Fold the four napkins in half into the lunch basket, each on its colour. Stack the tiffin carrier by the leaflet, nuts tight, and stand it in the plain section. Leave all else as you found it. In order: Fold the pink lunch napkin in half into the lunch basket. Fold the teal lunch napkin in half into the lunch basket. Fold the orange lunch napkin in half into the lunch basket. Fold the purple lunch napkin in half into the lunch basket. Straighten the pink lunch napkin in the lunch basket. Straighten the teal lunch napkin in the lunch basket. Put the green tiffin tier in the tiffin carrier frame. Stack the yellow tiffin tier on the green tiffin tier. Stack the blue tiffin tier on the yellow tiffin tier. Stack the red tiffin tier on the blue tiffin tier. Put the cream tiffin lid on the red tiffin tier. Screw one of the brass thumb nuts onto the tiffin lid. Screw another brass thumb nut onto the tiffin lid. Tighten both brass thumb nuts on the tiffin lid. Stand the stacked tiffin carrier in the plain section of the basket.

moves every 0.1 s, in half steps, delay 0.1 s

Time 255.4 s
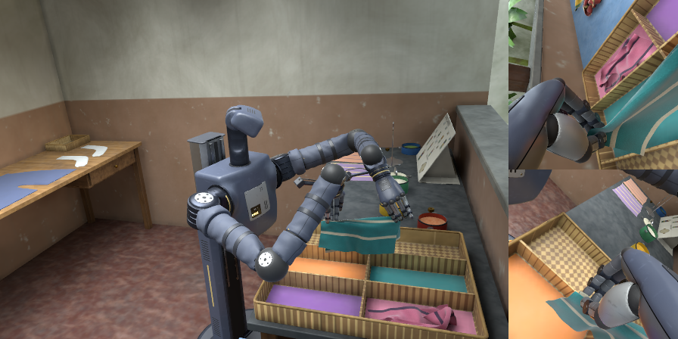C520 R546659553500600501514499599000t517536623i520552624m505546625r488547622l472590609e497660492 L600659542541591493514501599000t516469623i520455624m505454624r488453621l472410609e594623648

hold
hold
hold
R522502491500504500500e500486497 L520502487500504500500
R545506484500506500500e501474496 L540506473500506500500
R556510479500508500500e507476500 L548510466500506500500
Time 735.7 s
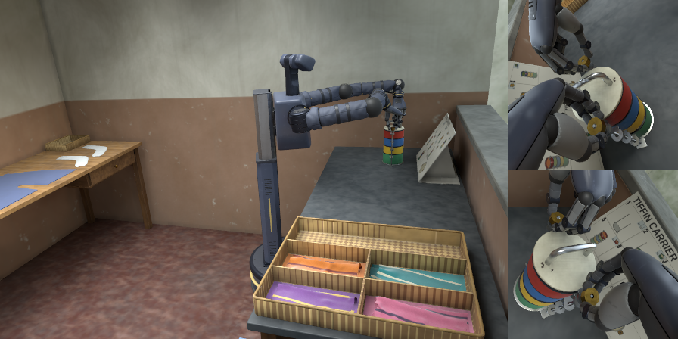C520 R678655798499600500598501521017t515530624i524560626m506563625r490542556l478542551e626606715 L692656829500600500525500597016t516470624i525439625m506438625r490457556l478458551e626612864

R498500496497568500500e504488558
R498502496497568500500e501492561
R497502498497568500500e499496564
R495502496497568500500e497500568
R495502496499558502500
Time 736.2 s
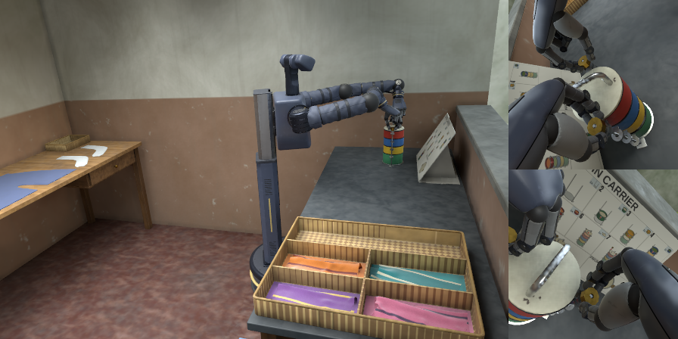C520 R678655798500600500591500460017t516530624i524560626m506563625r490542556l478542551e627603730 L692656829500600500525500597016t516470624i525439625m506438625r490457556l478458551e626612864

R495500496499532502500 Lt499483495i498509497
hold
R495502496499502502500t499512496m500493497r499501500
hold
Rt499508498i499494498m500496498
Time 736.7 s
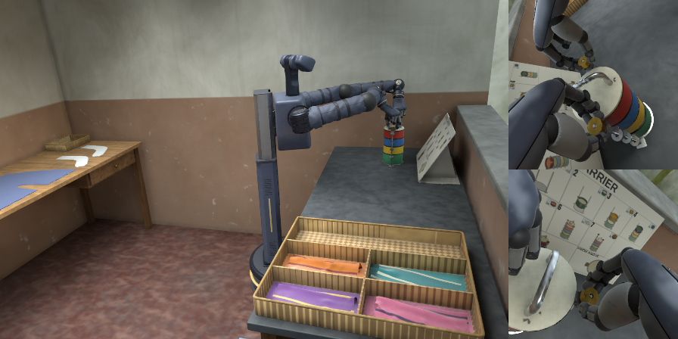C520 R678655798500600501581500441017t516530624i524560626m506563625r490543556l478542551e626604737 L692656829500600500525500597016t516470624i525439625m506437625r490457556l478458551e626612864

Rt500501500i500499500m500499500r501500500
Rt500499500i500501500m500501500r501499500
Rt500498500i500503500m500503500
R496502499t500497500i499503500m500504500
Rt499494500i500508499m500506500r500500501l500499501
Rt499490500i500514499m500509500r500499502
Rt499493500i499513499m500508500r500499506l501498505
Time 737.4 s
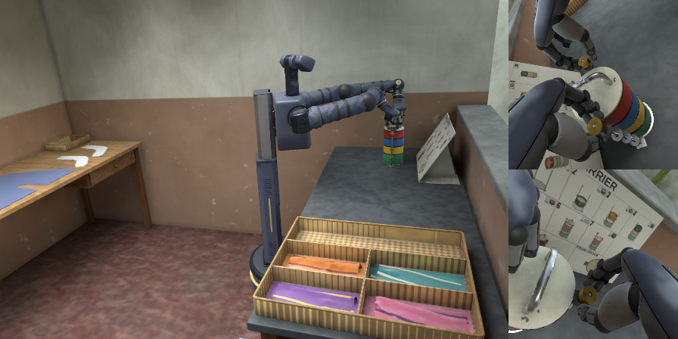C520 R678655797499600500581501441026t516526624i524566626m506568625r491542556l478542551e626604737 L692656829500600500525500597016t515470624i525439625m506438625r490457556l478458551e626612864

Ri499506500r500499504l501499503
Ri499500500l501499506
R502500501500488500500i500498500r499500502l500499504
R502500501500460500500l500499504
R501500498500436500500r500500502
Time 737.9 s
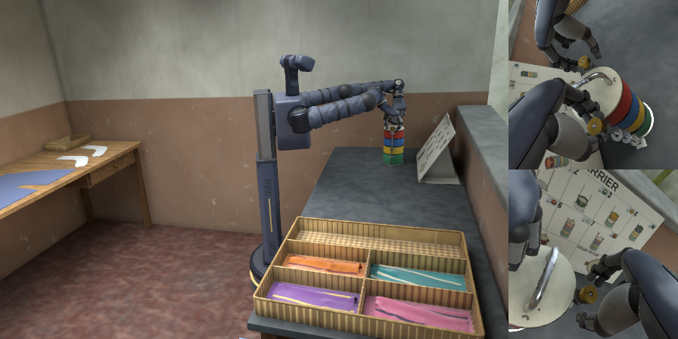C520 R678655798499600500583501444042t515519624i523576625m506576625r490541562l479539558e626604737 L692656829500600500525500597016t515470624i525439625m505437625r490457556l478458551e626612864

R500500497500426500500r500500502e501496428
R500500497502426501500r500500502e499500429
R500498500502426501500r500500502e496508432
R500500500502424501500e495516436
R500500500503424500500e495518444
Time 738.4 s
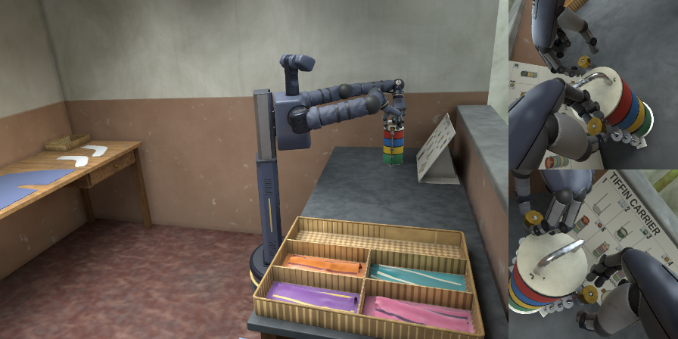C520 R678655798499600499600501506042t515519624i524576625m506576625r490541565l478539560e627604719 L692656829500600500525500597016t515470624i525439625m505437625r490457556l478458551e626612864

R502500501503426500500
R503500500502426501500
R503500500502426501500
R503500500502426501500
R502500501500426500500
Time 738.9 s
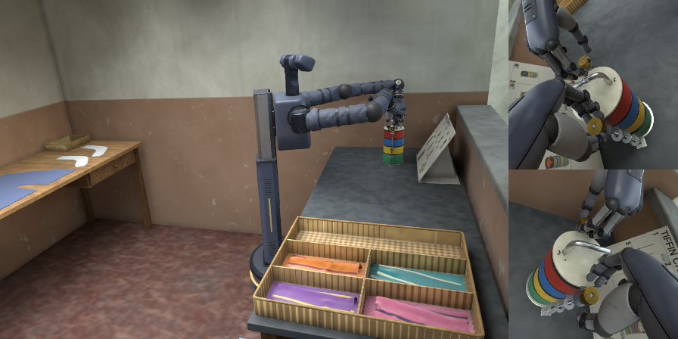C520 R678655798499600499573501569042t515519624i524576625m506576625r490541566l479539560e626611709 L692656829500600500525500597016t515470624i525439625m505438625r490457556l478458551e626612864

R500498500501424498500
R499500502503424500500
R500500500502424501500
R500502500500424500500e509508562 Lt498483494e501502498
R502500501500424500500e508496576
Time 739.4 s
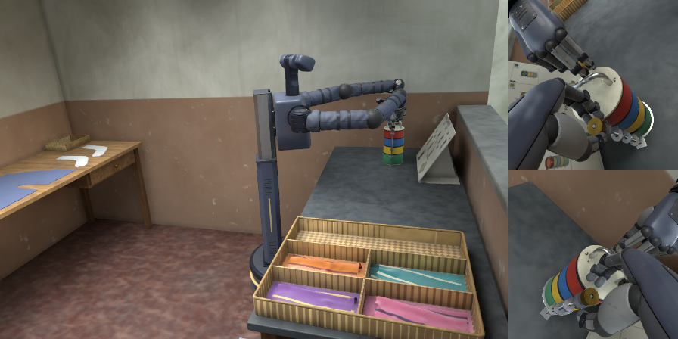C520 R678655798499600500512500599042t515519624i524576625m506576625r490541566l479539560e627619715 L692656829500600500525500597016t515470624i525439625m505438625r490457556l478458551e626612864

R500500503500436500500e505492576 Le500494497
R499500502500464500500
hold
hold
hold
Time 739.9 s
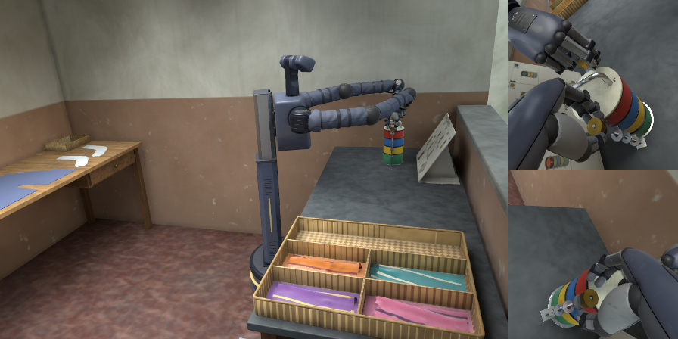C520 R678655798499600500468499595042t515519624i524576625m506576625r490541566l479539560e628618729 L692656829500600500525500597016t515470624i525439625m505437625r490457556l478458551e626612864

R503502500
R505502496
hold
hold
hold
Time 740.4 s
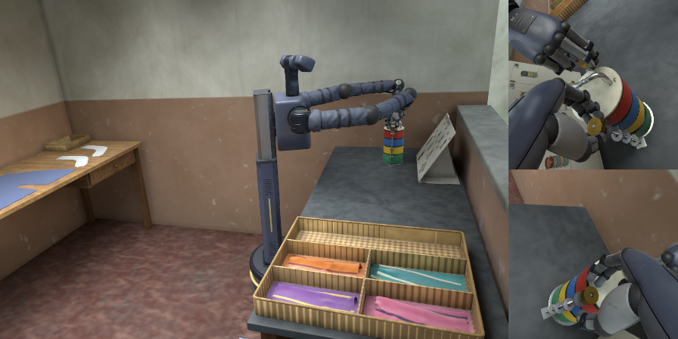C520 R678655797499600500469500595042t515519624i524576625m506576625r490541566l479539560e628618729 L692656829500600500525500597016t515470624i525439625m505437625r490457556l478458551e626612864

Rt500505500i500495500m500495500
hold
Ri500495500m500495500
Rt500504500i500495500m500495500
Rt500504500i500495500m500495500
Ri500495500m500495500
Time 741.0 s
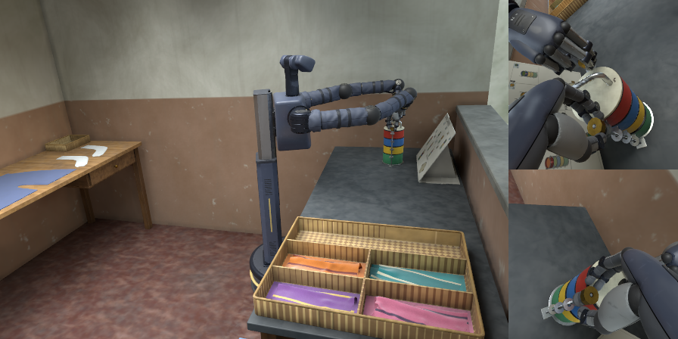C520 R678655797499600500469500595029t515524624i524569625m506569625r490541566l479539560e628618729 L692656829500600500525500597016t515470624i525439625m505437625r490457556l478458551e626612864

Rt500504500i500495500m500495500
Rt500504500i500495500m500495500
Rt500504500i500495500m500499500
Rt500502500i500500499
R501500498500516500500t500505499i499497499m500496499
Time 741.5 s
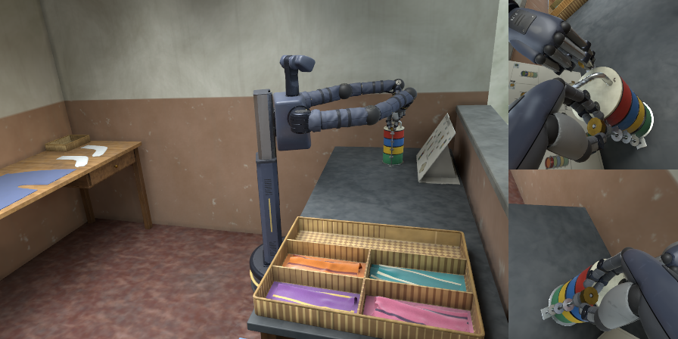C520 R678655797499600500469500595020t515529625i524563626m506564626r490541566l479539560e628618729 L692656829500600500525500597016t515470624i525439625m505437625r490457556l478458551e626612864

R501500498498542499500t500510497i499494498m500493497r500500497l501500498
R501500498498560499500t501514496i499492498m500491497 Lt500483495i497510497
R500500500500566500500r500500497l501500497
R501500498501568498500r500500497l501500497e491484438
R501500498501568498500
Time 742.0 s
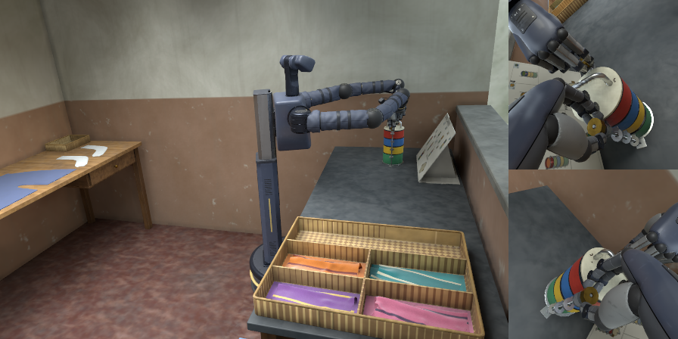C520 R678655797499600499513501599018t515530624i524562625m507564626r490541562l479539557e628619717 L692656829500600500525500597017t514470624i523439625m505437625r490457556l478458551e626612864

R501500498500568500500r500500497l500500498
R501500498500568500500m499492496r500500497l500500498
R502500497500568500500t502511497i499494499m499492497l500500498
R502500497498568499500t502512496i499494498r500501497l500501498
R502500497498568499500e499460514
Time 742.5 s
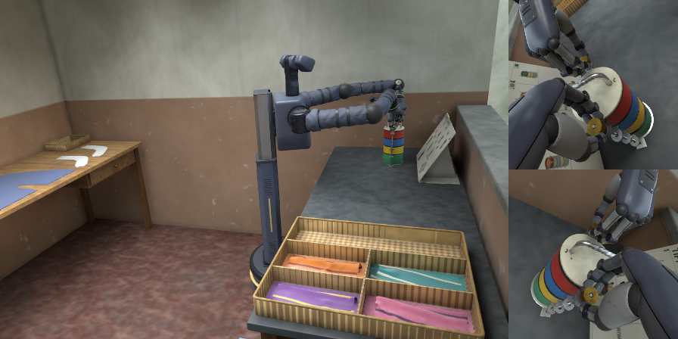C520 R678655797499600500569501573018t516530624i524563626m506564626r490540558l479539553e626612708 L692656829500600500525500597017t514470624i523439625m505437625r490457556l478458551e626611864

R501500498499568502500i498493498m500492497l500501499
R501500498499570502500r499501499l500501499
R501500498498570499500
R501500498498568499500t499508498i499495499m500495498r499501499l500501499
R501500496499568502500t499509498r500501499l500501499e503480552
